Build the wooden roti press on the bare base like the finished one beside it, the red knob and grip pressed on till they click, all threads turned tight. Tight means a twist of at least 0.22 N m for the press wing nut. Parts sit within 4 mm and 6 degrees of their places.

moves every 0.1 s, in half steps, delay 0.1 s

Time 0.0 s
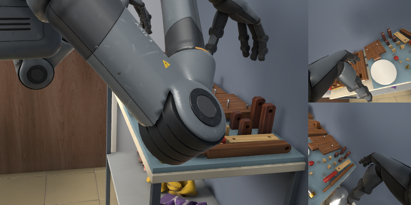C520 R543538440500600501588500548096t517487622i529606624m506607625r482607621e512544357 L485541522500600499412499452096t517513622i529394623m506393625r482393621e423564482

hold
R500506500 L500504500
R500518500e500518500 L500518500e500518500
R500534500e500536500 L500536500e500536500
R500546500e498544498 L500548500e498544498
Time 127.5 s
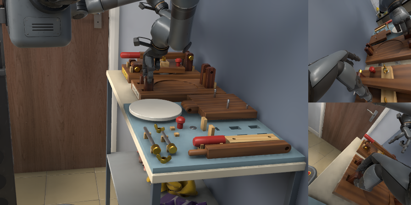C520 R497591563496600501479498598017t517529623i525562625m506563624r487542557e513494467 L524567645515598486427521566071t517513622i529394624m506456575r487460567e417538648

R502510500
R502510502
R502510500
R500510500
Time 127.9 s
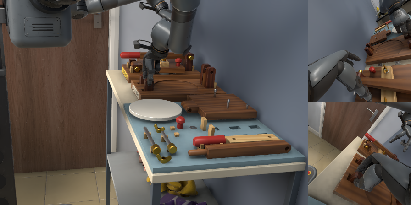C520 R498593564496600501479498598017t517529623i525562625m506563624r487542557e513496468 L524567645515598486427521566071t517513622i529394624m506456575r487460567e417538648

R500510500
R500508500
R500500500
hold
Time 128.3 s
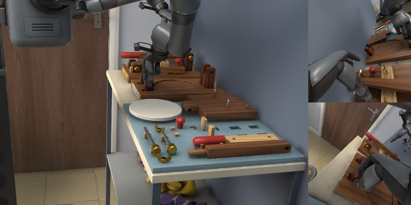C520 R498594564496600501479498598017t517529623i525562625m506563624r487542557e513497468 L524567645515598486427521566071t517513622i529394624m506456575r487460567e417538648

hold
hold
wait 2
Rt503515496r500501500
R500500500500500502500t501507499i500495499m500497499
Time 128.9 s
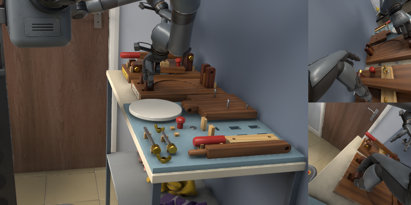C520 R498594564496600501479498598017t517529623i525562625m506563624r487542557e513497468 L524567645515598486427521566071t517513622i529394624m506456575r487460567e417538648

R500498500t499500500i500501500m500501500r500499500
Rt500499500r500499500
Rt500499500i500502500m500502500
Rt500498500i500502500m500502500
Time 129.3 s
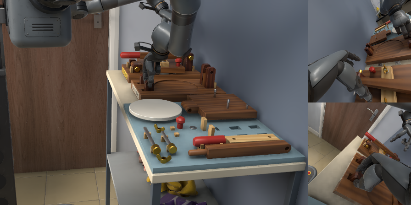C520 R498594564495600501479498598021t517527624i525563625m506564625r487542557e513497468 L524567645515598486427521566071t517513622i529394624m506456575r487460567e417538648

Rt500497500i500503500m500503500
Rt500494500i501508500m500506500r500499504
Rt500496500i501507499r500499505
Rt500499500r500498506
R500498500r500499506
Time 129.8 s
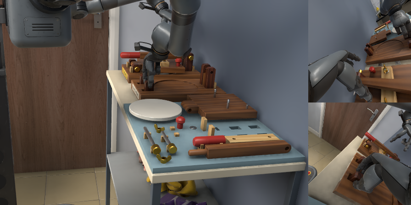C520 R498594564495600501479498598031t517522624i526570625m506570625r487541560e513497468 L524567645515598486427521566071t517513622i529394624m506456575r487460567e417538648

R500488500r500500505
R500480498
R498476498i500499500
R498476500
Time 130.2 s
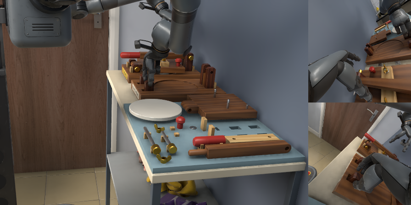C520 R498592564495600501479498598032t517523624i526572624m506571625r487540566e513496467 L524567645515598486427521566071t517513622i529394624m506456575r487460567e417538648

R500484500
hold
R500500500
hold
hold
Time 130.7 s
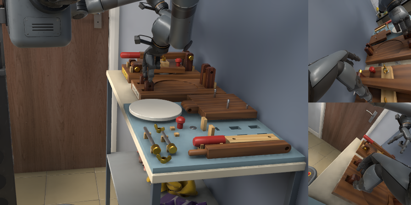C520 R498589563495600501479498598031t517523624i526571624m506571625r487540566e512494466 L524567645515598486427521566071t517513622i529394624m506456575r487460567e417538648

hold
hold
R500500502
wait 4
R500494500e500494500 Le500496498
R500486500e500486500 L500502500
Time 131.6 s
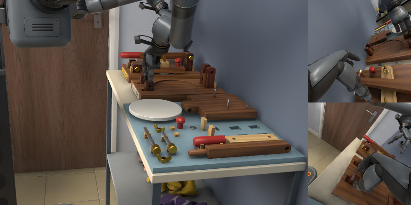C520 R498589564495600501479498598031t517523624i526571624m506571625r487540566e512494467 L524567645515598486427521566071t517513622i529394624m506456575r487460567e417538648

R500480500e500480500 Le500488498
R500476498e500476500 Le497484496
R500470500e500470500 Le499480496
R500466500e500466500 Le499478494
